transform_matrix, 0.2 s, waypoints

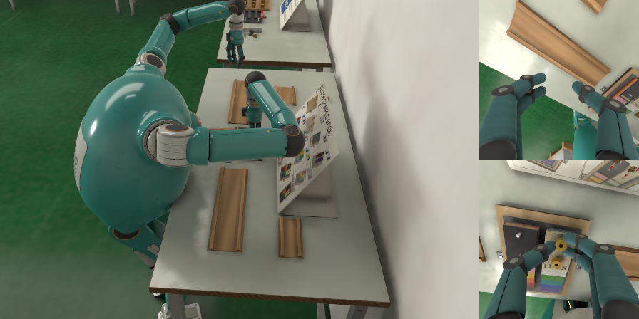R 393 10 916, 0 0 -100, -18 -98 0, 8, tips 0 -13 144, 12 14 146, -12 12 146. L 450 380 1042, 0 0 -100, 13 -99 0, 40, tips 0 29 145, 12 -28 146, -12 -28 146. Base. Camera -58 -1113 1813, 26 72 -64, 94 -33 1
right matrix: 0.984 -0.179 -0.005 0.393 -0.179 -0.984 -0.001 0.010 -0.004 0.002 -1.000 0.916; gripper: 0.008; thumb: 0.000 -0.013 0.144; index: 0.012 0.014 0.146; middle: -0.012 0.012 0.146
left matrix: 0.992 0.128 -0.005 0.450 0.128 -0.992 -0.003 0.380 -0.005 0.002 -1.000 1.042; gripper: 0.040; thumb: 0.000 0.029 0.145; index: 0.012 -0.028 0.146; middle: -0.012 -0.028 0.146
base: 0.000 0.000 0.000

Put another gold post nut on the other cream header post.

right matrix: 0.984 -0.179 -0.005 0.392 -0.179 -0.984 -0.001 0.010 -0.004 0.002 -1.000 0.914; gripper: 0.000; thumb: 0.000 -0.005 0.141; index: 0.012 0.006 0.143; middle: -0.012 0.005 0.144
left thumb: 0.000 0.029 0.146; index: 0.012 -0.027 0.146
